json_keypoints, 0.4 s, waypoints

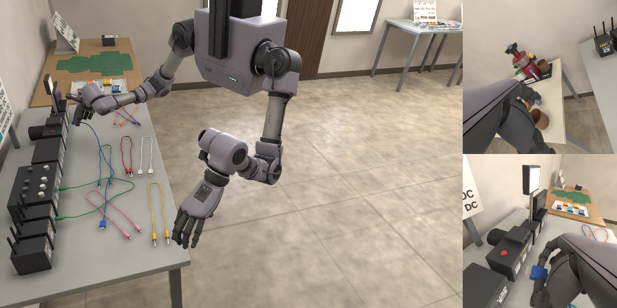R 405 -573 144, 44 -13 -89, -48 -87 -11, 7, tips 15 31 108, 22 61 109, 5 45 62, -12 44 55, -28 40 51. L 522 321 262, 0 0 -100, -100 0 0, 96, tips 15 12 123, 26 -106 124, 5 -106 125, -16 -106 122, -40 -102 103. Base. Camera 918 743 897, -64 -51 -57, -66 75 6
{"right": {"points": [352.1, -557.1, 251.1, 411.1, -560.8, 145.8, 398.0, -584.6, 142.8], "thumb": [15.3, 30.8, 108.2], "index": [22.2, 61.2, 108.9], "middle": [5.0, 45.0, 62.1], "ring": [-11.9, 43.6, 55.2], "little": [-27.8, 40.4, 50.7]}, "left": {"points": [521.6, 321.5, 382.1, 463.6, 321.4, 262.1, 579.6, 321.4, 262.1], "thumb": [15.1, 12.0, 123.1], "index": [25.9, -105.5, 124.4], "middle": [5.0, -106.3, 125.3], "ring": [-16.1, -106.3, 121.7], "little": [-39.7, -102.1, 103.1]}, "base": [0.0, 0.0, 0.000]}

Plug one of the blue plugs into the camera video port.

{"right": {"points": [333.7, -603.6, 212.9, 380.5, -615.7, 102.6, 369.1, -632.1, 101.4], "thumb": [17.6, 39.8, 105.1], "index": [21.2, 52.2, 105.0], "middle": [5.0, 45.0, 62.5], "ring": [-11.7, 43.6, 55.1], "little": [-27.6, 39.6, 51.2]}, "left": {"points": [521.7, 321.5, 382.1, 463.7, 321.4, 262.1, 579.7, 321.5, 262.1], "thumb": [15.0, 12.0, 123.1], "index": [25.9, -105.4, 124.4], "middle": [5.0, -106.2, 125.3], "little": [-39.7, -102.0, 103.2]}, "base": [-0.1, 0.0, 0.000]}
